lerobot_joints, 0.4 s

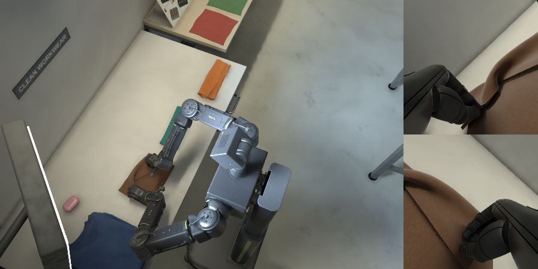R joints 80 18 -119 97 38 -75 120, 508 -53 823, 0 1 -100, 94 -34 0, 5, tips 13 30 104, 17 48 105, 3 49 105, -10 49 102, -24 51 92. L joints 64 37 -113 104 -19 -65 114, 532 109 824, 48 -5 -88, -87 9 -48, 0, tips 10 -33 105, 15 -38 104, 4 -42 106, -11 -38 102, -23 -39 92. Torso joints 760. Base. Camera -8 613 2641, 17 -46 -87, -92 -39 3
{"right_j1.pos": 79.9, "right_j2.pos": 17.6, "right_j3.pos": -119.0, "right_j4.pos": 96.7, "right_j5.pos": 37.8, "right_j6.pos": -74.5, "right_j7.pos": 120.3, "right_grip.pos": 7, "right_thumb_x.pos": 12.9, "right_thumb_y.pos": 30.3, "right_thumb_z.pos": 104.2, "right_index_x.pos": 17.3, "right_index_y.pos": 48.2, "right_index_z.pos": 105.0, "right_middle_x.pos": 3.3, "right_middle_y.pos": 48.6, "right_middle_z.pos": 105.2, "right_ring_x.pos": -10.5, "right_ring_y.pos": 49.4, "right_ring_z.pos": 102.2, "right_little_x.pos": -23.6, "right_little_y.pos": 51.0, "right_little_z.pos": 91.7, "left_j1.pos": 63.6, "left_j2.pos": 37.4, "left_j3.pos": -113.4, "left_j4.pos": 103.7, "left_j5.pos": -19.4, "left_j6.pos": -65.3, "left_j7.pos": 113.7, "left_grip.pos": 0, "left_thumb_x.pos": 9.9, "left_thumb_y.pos": -33.0, "left_thumb_z.pos": 104.7, "left_index_x.pos": 15.0, "left_index_y.pos": -37.6, "left_index_z.pos": 103.7, "left_middle_x.pos": 4.1, "left_middle_y.pos": -42.2, "left_middle_z.pos": 105.7, "left_ring_x.pos": -10.8, "left_ring_y.pos": -38.0, "left_ring_z.pos": 102.3, "left_little_x.pos": -23.4, "left_little_y.pos": -39.4, "left_little_z.pos": 91.6, "t1.pos": 760.3, "forward.pos": 0.0, "left.pos": 0.0, "turn_left.pos": 0.0}

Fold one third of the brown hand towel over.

{"right_j1.pos": 79.9, "right_j2.pos": 17.6, "right_j3.pos": -119.0, "right_j4.pos": 96.6, "right_j5.pos": 37.9, "right_j6.pos": -74.5, "right_j7.pos": 120.3, "right_grip.pos": 7, "right_thumb_x.pos": 13.1, "right_thumb_y.pos": 30.0, "right_thumb_z.pos": 104.3, "right_index_x.pos": 17.3, "right_index_y.pos": 48.3, "right_index_z.pos": 105.0, "right_middle_x.pos": 3.3, "right_middle_y.pos": 48.7, "right_middle_z.pos": 104.8, "right_ring_x.pos": -10.5, "right_ring_y.pos": 49.5, "right_ring_z.pos": 102.3, "right_little_x.pos": -23.6, "right_little_y.pos": 50.9, "right_little_z.pos": 91.7, "left_j1.pos": 63.0, "left_j2.pos": 37.1, "left_j3.pos": -113.4, "left_j4.pos": 102.8, "left_j5.pos": -20.0, "left_j6.pos": -65.0, "left_j7.pos": 114.1, "left_grip.pos": 0, "left_thumb_x.pos": 15.2, "left_thumb_y.pos": -55.4, "left_thumb_z.pos": 95.3, "left_index_x.pos": 16.4, "left_index_y.pos": -30.5, "left_index_z.pos": 100.3, "left_middle_x.pos": 4.2, "left_middle_y.pos": -35.5, "left_middle_z.pos": 102.3, "left_ring_x.pos": -10.8, "left_ring_y.pos": -38.7, "left_ring_z.pos": 102.3, "left_little_x.pos": -23.2, "left_little_y.pos": -40.1, "left_little_z.pos": 91.6, "t1.pos": 760.2, "forward.pos": 0.1, "left.pos": 0.0, "turn_left.pos": 0.0}
